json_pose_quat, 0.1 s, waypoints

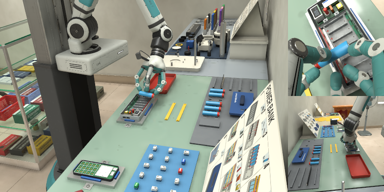R 422 -58 832, 0 -63 -77, -23 75 -62, 25, tips 0 -24 143, 34 -6 146, 11 15 141, -11 15 141, -35 -7 146. Base. Camera 972 -1015 1343, -46 77 -44, 87 48 -7
{"arm": {"position": [0.422, -0.058, 0.832], "rotation": [0.037, 0.111, -0.935, 0.334], "gripper": 0.025, "thumb": [0.000, -0.024, 0.143], "index": [0.034, -0.006, 0.146], "middle": [0.011, 0.015, 0.141], "ring": [-0.011, 0.015, 0.141], "little": [-0.035, -0.007, 0.146]}, "base": [0.000, 0.000, 0.000]}

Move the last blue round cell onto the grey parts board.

{"arm": {"position": [0.523, -0.005, 0.834], "rotation": [0.021, 0.101, -0.970, 0.219], "gripper": 0.033, "thumb": [0.000, -0.028, 0.144], "index": [0.024, -0.008, 0.143], "middle": [0.013, 0.018, 0.143], "ring": [-0.014, 0.018, 0.143], "little": [-0.024, -0.008, 0.142]}}
